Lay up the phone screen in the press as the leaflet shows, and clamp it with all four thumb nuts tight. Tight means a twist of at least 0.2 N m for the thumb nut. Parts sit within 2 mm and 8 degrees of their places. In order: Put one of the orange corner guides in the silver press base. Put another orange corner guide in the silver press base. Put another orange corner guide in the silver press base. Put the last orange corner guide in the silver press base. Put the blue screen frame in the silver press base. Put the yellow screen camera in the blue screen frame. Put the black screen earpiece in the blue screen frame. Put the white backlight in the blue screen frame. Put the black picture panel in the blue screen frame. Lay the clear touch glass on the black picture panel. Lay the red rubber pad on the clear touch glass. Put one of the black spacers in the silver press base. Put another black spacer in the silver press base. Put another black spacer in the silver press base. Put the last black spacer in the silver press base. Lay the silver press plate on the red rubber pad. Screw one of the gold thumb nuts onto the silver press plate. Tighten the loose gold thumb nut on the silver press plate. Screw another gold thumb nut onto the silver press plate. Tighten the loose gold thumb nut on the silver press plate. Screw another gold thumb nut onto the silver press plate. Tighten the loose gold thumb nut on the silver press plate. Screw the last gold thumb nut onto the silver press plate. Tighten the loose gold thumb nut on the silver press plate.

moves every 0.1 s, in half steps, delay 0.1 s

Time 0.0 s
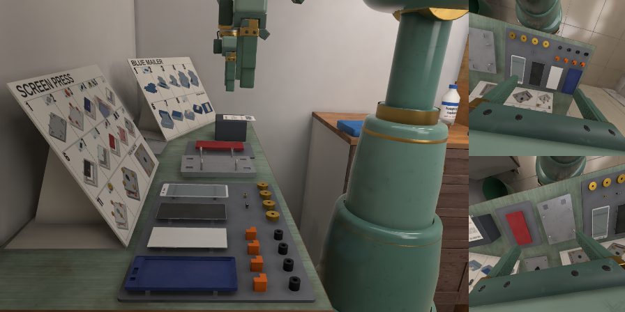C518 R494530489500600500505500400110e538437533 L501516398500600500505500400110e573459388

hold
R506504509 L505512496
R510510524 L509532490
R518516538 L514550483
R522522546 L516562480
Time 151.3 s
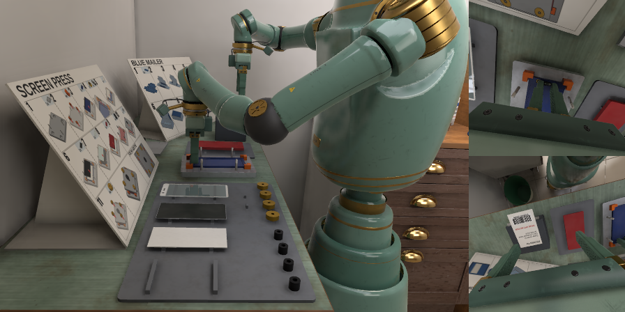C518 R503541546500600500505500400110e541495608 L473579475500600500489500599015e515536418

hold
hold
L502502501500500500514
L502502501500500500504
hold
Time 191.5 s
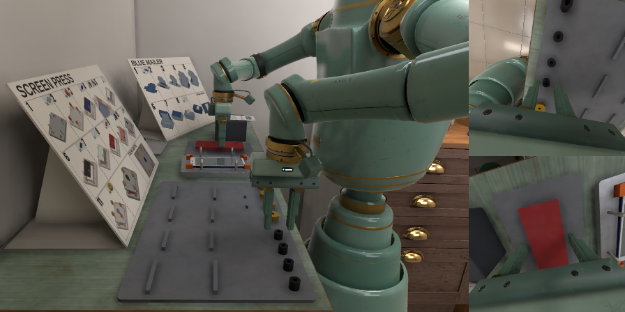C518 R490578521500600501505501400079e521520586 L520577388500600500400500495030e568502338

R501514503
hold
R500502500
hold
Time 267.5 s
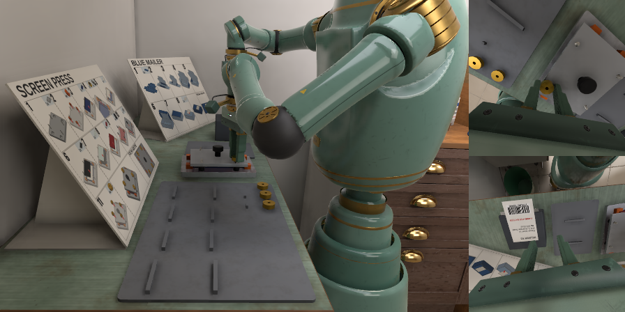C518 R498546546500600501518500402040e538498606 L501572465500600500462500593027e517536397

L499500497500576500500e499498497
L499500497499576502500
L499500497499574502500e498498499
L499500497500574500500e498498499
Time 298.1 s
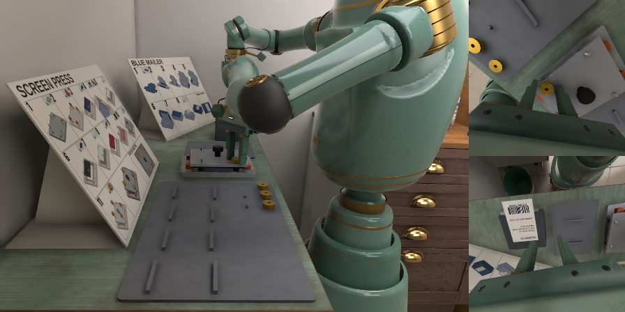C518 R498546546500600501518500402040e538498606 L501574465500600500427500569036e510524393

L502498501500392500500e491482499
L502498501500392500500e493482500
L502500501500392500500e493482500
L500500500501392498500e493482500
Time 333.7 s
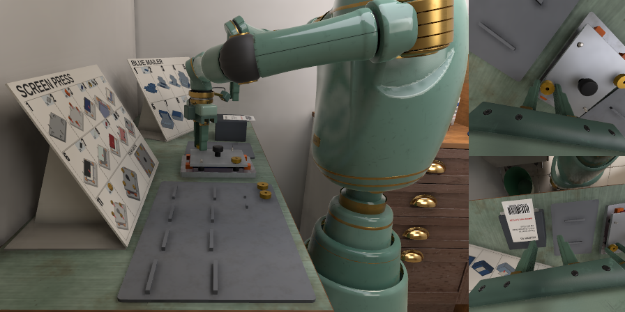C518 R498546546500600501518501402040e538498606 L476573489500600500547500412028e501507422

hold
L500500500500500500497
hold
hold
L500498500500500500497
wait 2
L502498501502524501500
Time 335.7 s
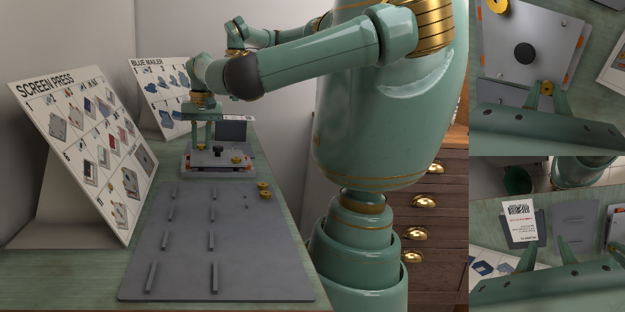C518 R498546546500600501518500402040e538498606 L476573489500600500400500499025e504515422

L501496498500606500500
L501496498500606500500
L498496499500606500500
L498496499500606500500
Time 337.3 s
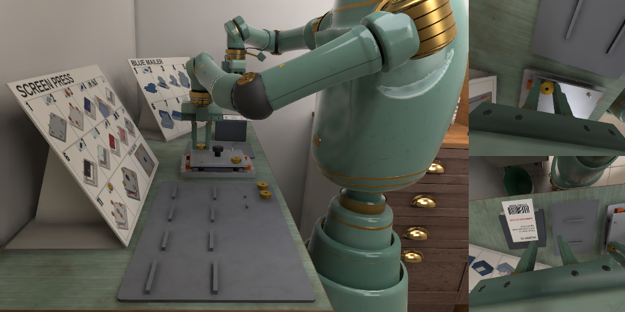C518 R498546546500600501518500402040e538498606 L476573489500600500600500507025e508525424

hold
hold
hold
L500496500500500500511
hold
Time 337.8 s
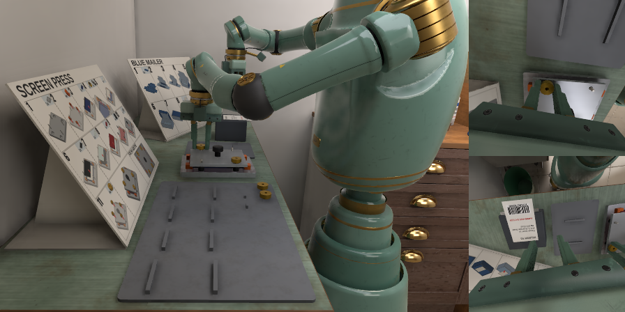C518 R498546546500600501518500402040e538498606 L476573489500600500600500496025e508525424

hold
hold
hold
L501502498
L501502498500486500500
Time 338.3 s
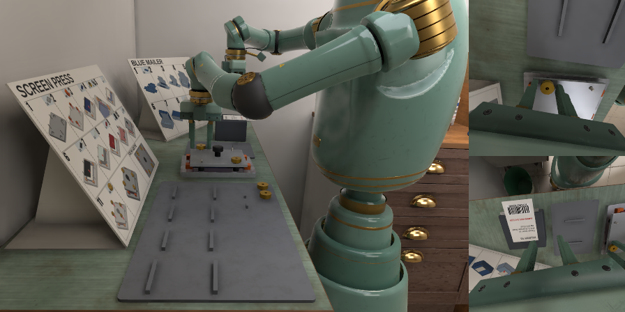C518 R498546546500600501518500402040e538498606 L476573489500600500600500496036e508525424

L501500498500460500500
L502498501500432500500
L502498501500412500500
L500498500500400500500
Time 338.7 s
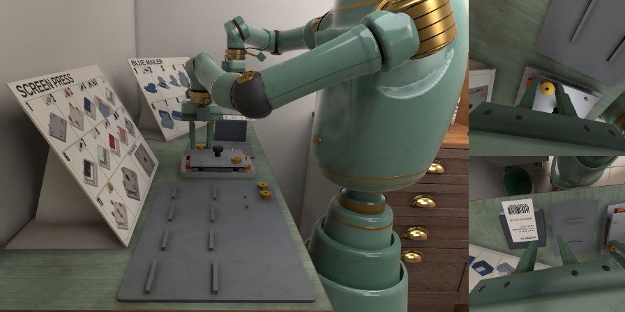C518 R498546546500600501518500402040e538498606 L476573489500600500594500533036e508524424

L500498500500396500500
L500498500500396500500
L500498500500394500500
L500498500500394500500
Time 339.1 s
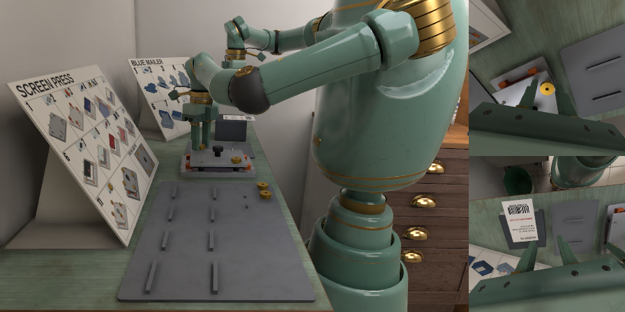C518 R498546546500600501518500402040e538498606 L476573489501600500543500590036e507522423

L500500500500396500500e498496499
L500500500500396500500
L502498501500396500500
L503498499500396500500
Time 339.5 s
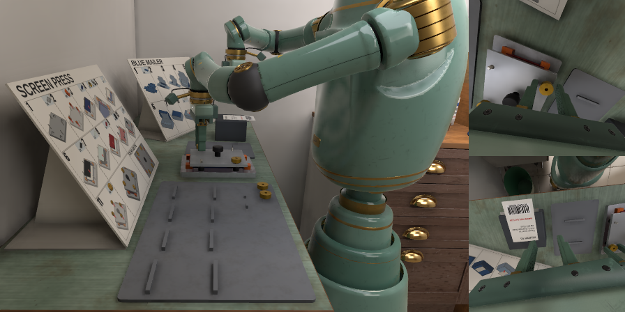C518 R498546546500600501518500402040e538498606 L476573489500600500466500594036e506521423

L503498499500396500500
L501500498500396500500
L501500498500394500500
L503498499498396499500
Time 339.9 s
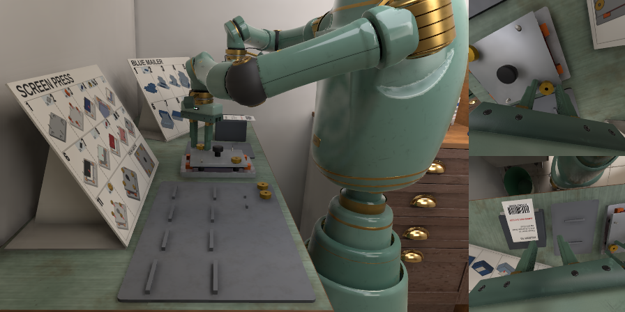C518 R498546546500600501518500402040e538498606 L476573489500600500409499542036e505518422

L503498499500396500500
L500498500500396500500
L500500500500396500500
L500498500500396500500
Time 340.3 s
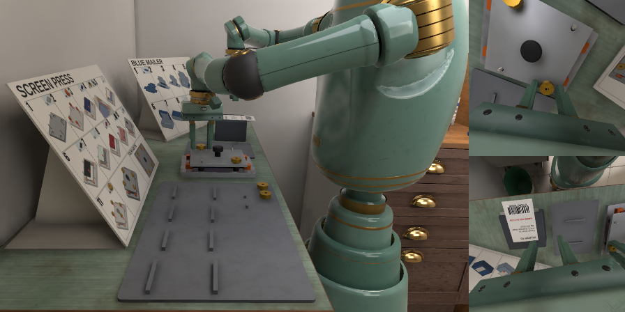C518 R498546546500600501518501402040e538498606 L476573489500600500406500465036e503515422

L502498501501396498500
L501500498501396498500
L501500498500396500500e498492499
L502498501500396500500
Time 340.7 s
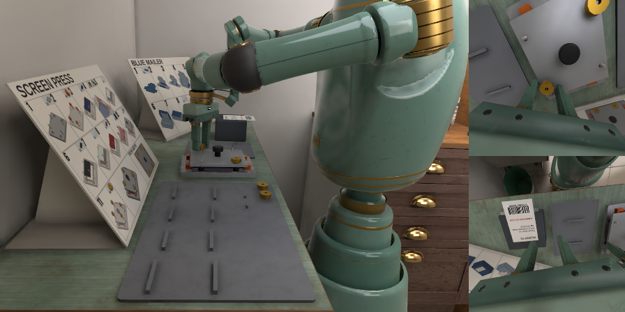C518 R498546546500600501518501402040e538498606 L476573489500600500459500409036e502511422

L502498501500396500500
L500498500500404500500
L500498500500422500500
L501500498500448500500
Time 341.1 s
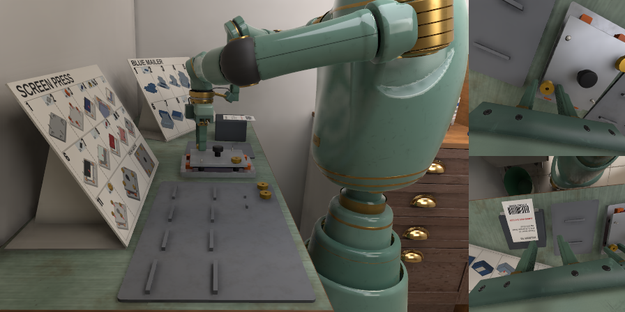C518 R498546546500600501518500402040e538498606 L476573489500600500532500405036e502509422

L501500498500476500500
hold
L500498500
L500498500500502500497
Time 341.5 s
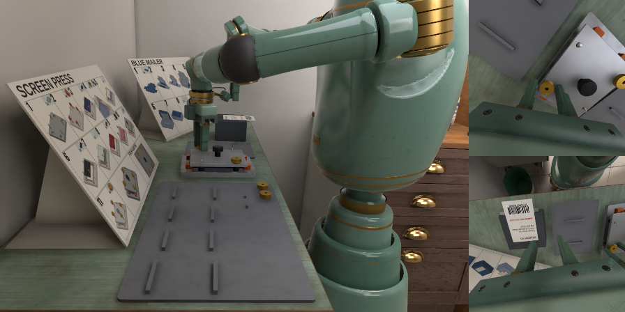C518 R498546546500600501518500402040e538498606 L476573489500600500547499412036e501508422

hold
L502500501500500500497
hold
L501498498500500500497
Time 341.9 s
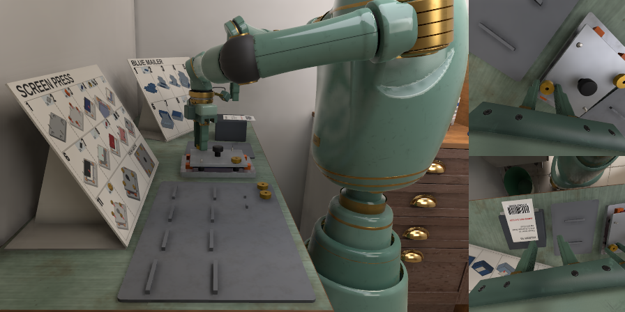C518 R498546546500600501518500402040e538498606 L476573489500600500547499412030e501508422

L501498498
L500498500500500500497
hold
L500498500500500500497
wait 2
L500500500502524501500
L500500500502552501500
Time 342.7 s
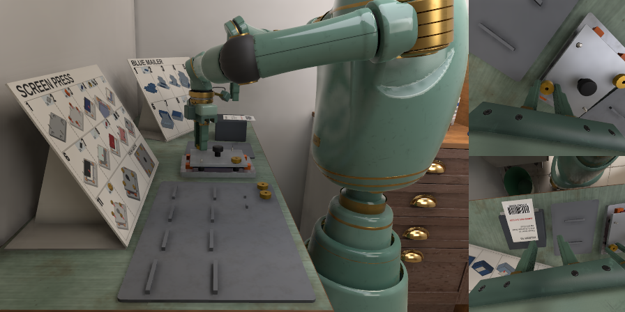C518 R498546546500600501518500402040e538498606 L476573489501600500547499412026e501508422

L500500500500578500500
L500500500499596502500
L500500500499604502500
L500498500500606500500
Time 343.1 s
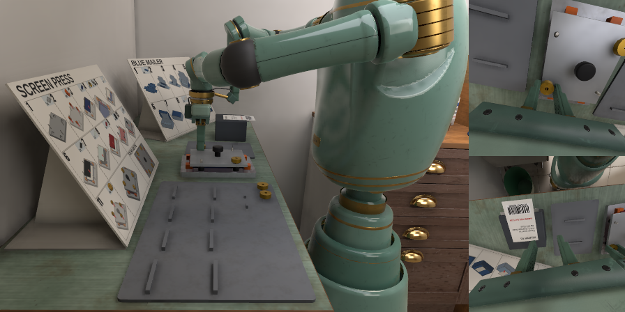C518 R498546546500600501518500402040e538498606 L476573489500600500494500400026e502510422

L501498498500606500500
L501500498500606500500
L501500498500604500500
L501500498500606500500
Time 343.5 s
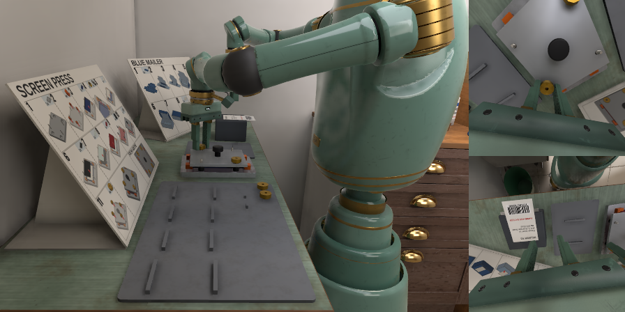C518 R498546546500600501518500402040e538498606 L476573489500600500424500435026e503513422

L501500498500606500500
L501500498500606500500
L501500498500604500500
L501500498500604500500
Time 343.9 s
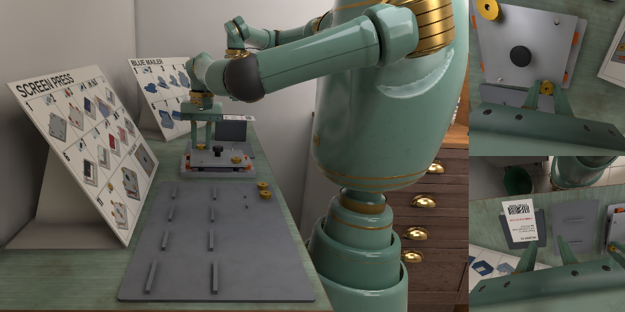C518 R498546546500600501518500402040e538498606 L476573489500600500400500509026e504516422

L501500498500604500500
L501498498500606500500
L500498500499606502500
L500498500499606502500
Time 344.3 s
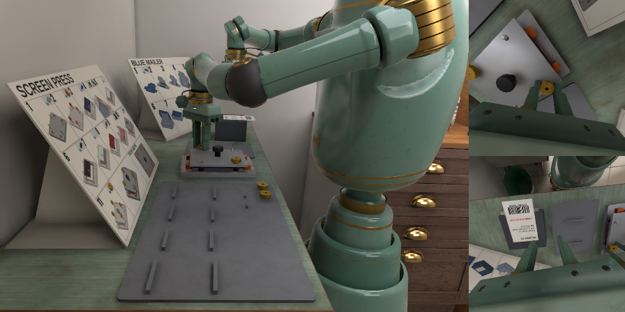C518 R498547546500600501518500402040e538498606 L476573489501600500436500577026e505519422

L500498500500606500500
L500500500500606500500
L500498500500604500500e508518503
L500498500500604500500e508518503
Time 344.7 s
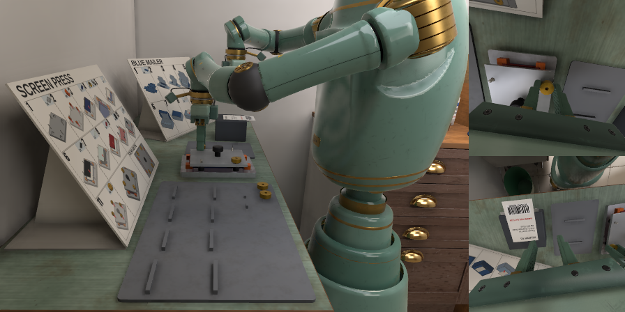C518 R498546546500600501518500402040e538498606 L476573489500600500512500599026e506521423

L502498501502606501500e505512503
L502498501502606501500
L502498501500606500500
L500498500500602500500
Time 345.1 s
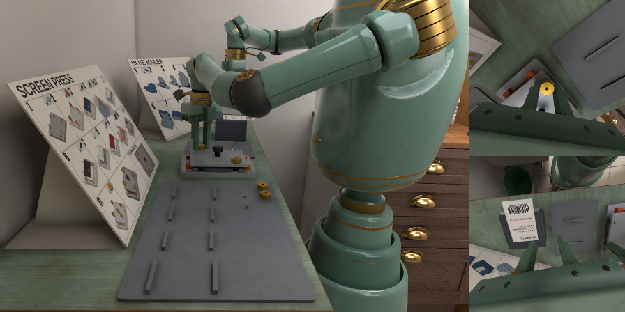C518 R498546546500600501518501402040e538498606 L476573489500600500579500561026e508524424

L500498500500586500500
L500498500500564500500
L500498500501534498500
hold
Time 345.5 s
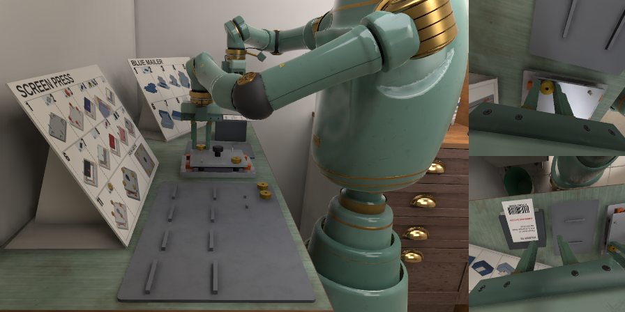C518 R498546546500600501518500402040e538498606 L476573489500600500600500501026e508525424

L500498500500502500500
hold
hold
L500498500500498500510
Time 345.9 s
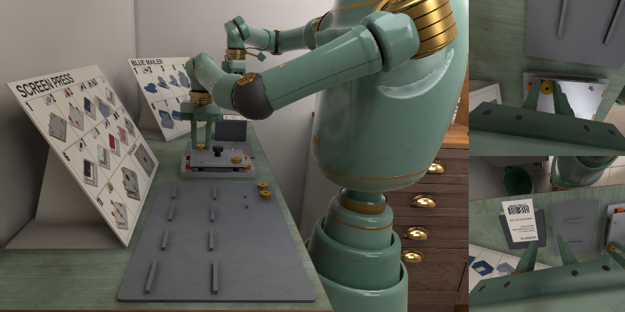C518 R498546546500600501518500402040e538498606 L476573489501600500600499496026e508525424

hold
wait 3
L502500501
L503500499500496500500
L501500498500474500500
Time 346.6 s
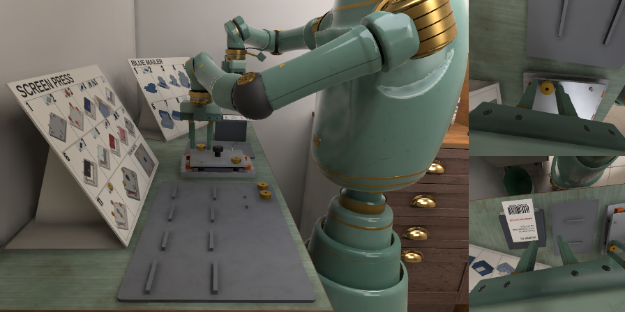C518 R498546546500600501518500402040e538498606 L476573489501600500600499497036e508525424

L500500500500448500500
L500500500500422500500
L501500498500404500500
L501498498499396502500
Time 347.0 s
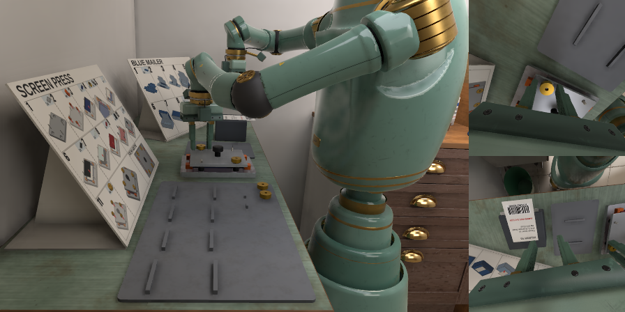C518 R498546546500600501518500402040e538498606 L476573489501600500591499541036e508524424

L501498498499396502500
L500498500500396500500
L500498500500396500500e498496499
L500498500500396500500
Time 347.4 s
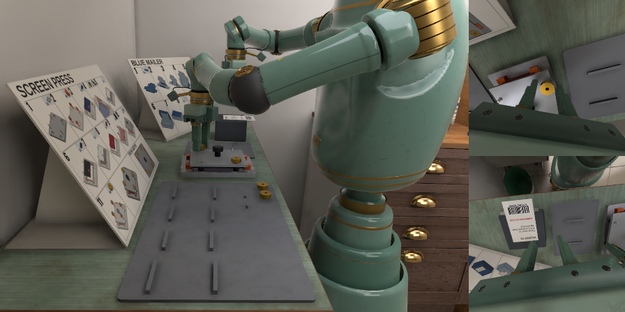C518 R498546546500600501518500402040e538498606 L476573489500600500534500594036e507522423

L503500499500396500500
L503500499500394500500
L502500501500396500500
L499498502500396500500
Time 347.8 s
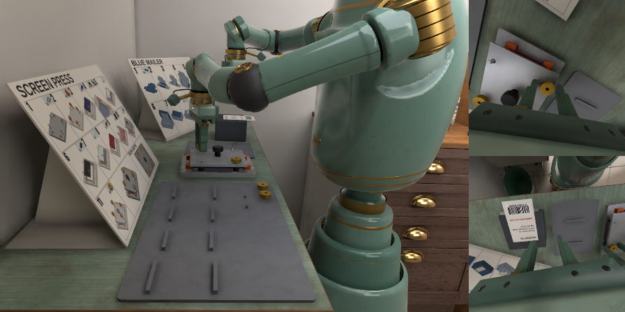C518 R498546546500600501518500402040e538498606 L476574489500600500457500590036e506521422

L500498500500396500500
L501498498500394500500
L501498498500394500500
L500498500500396500500
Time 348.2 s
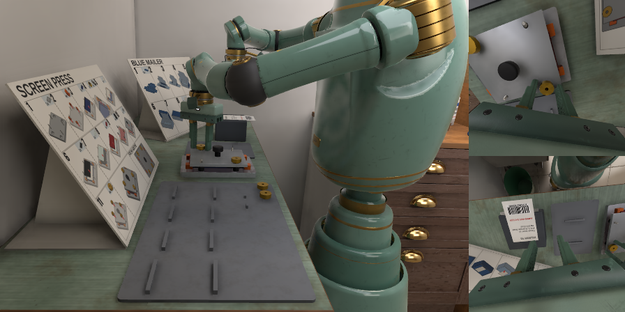C518 R498546546500600501518500402040e538498606 L476573489500600500405500533036e505518422

L502500501500396500500
L500498500500396500500
L500498500500396500500
L498498499500396500500
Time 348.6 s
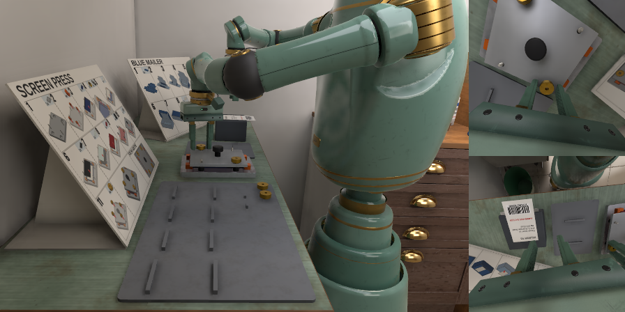C518 R498546546500600501518501402040e538498606 L476573489499600500410499456036e503515422

L501500498501396498500
L503500499501396498500
L500498500500394500500
L500498500500396500500e497492501
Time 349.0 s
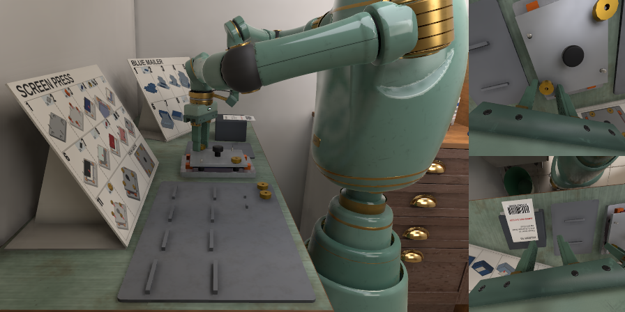C518 R498546546500600501518501402040e538498606 L476573489500600500469500405036e502512422

L501500498500400500500
L501500498500412500500
L500500500500432500500
L502500501500462500500
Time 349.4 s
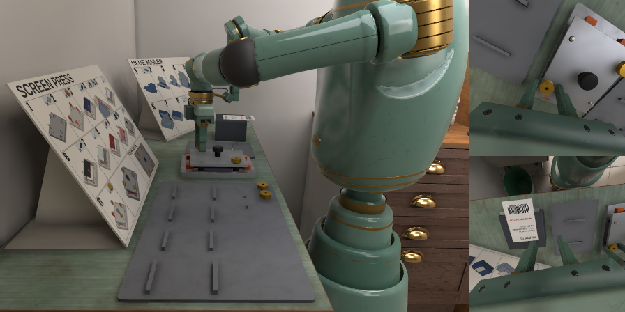C518 R498546546500600501518501402040e538498606 L476574489500600500537499407036e502509422

hold
hold
L500498500500502500497
hold
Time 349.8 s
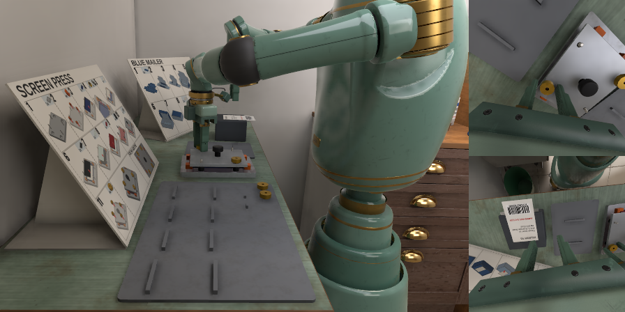C518 R498546546500600501518500402040e538498606 L476574489500600500547500412036e501509422

L500498500500500500497
hold
L501500498500500500497
hold
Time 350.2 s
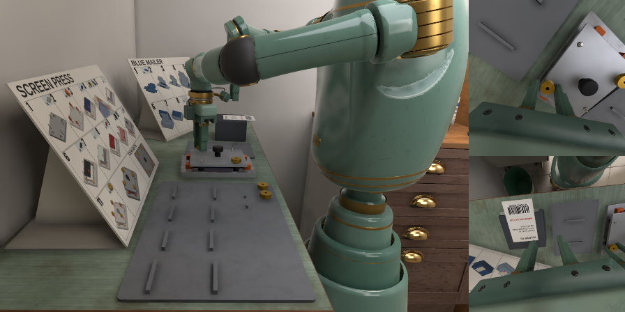C518 R498546546500600501518501402040e538498606 L476573489500600499547499412027e501508422

L502500501500500500497
hold
L502500501502500501497
hold
L502500501500500500500
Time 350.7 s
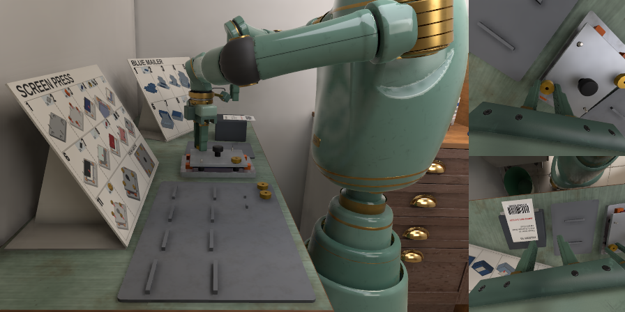C518 R498546546500600501518501402040e538498606 L476574489500600500547500412026e501509422

hold
hold
L500498500500524500500
L500498500500552500500
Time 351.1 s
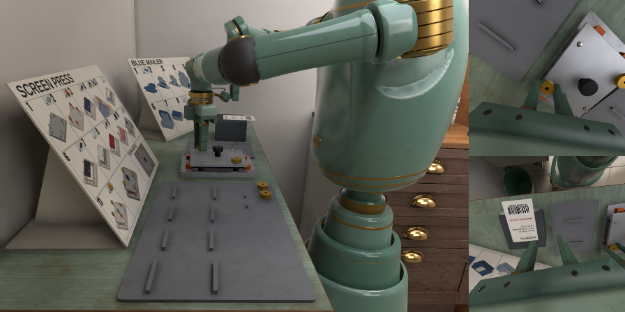C518 R498546546500600501518501402040e538498606 L476574489500600500545500411026e501509422

L502498501500578500500
L502498501500596500500
L502498501500604500500
L502500501500606500500
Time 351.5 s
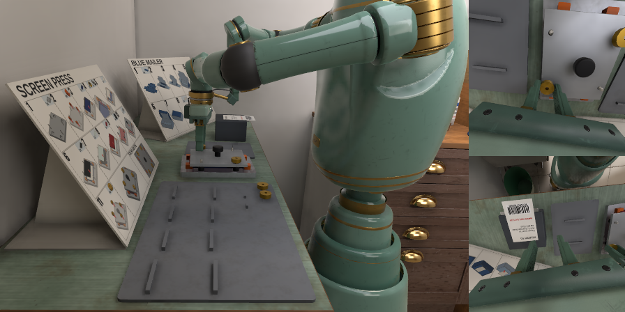C518 R498546546500600501518500402040e538498606 L476574489500600500484500401026e502511422

L503498499500604500500
L501498498500604500500
L501498498500606500500
L502498497500606500500
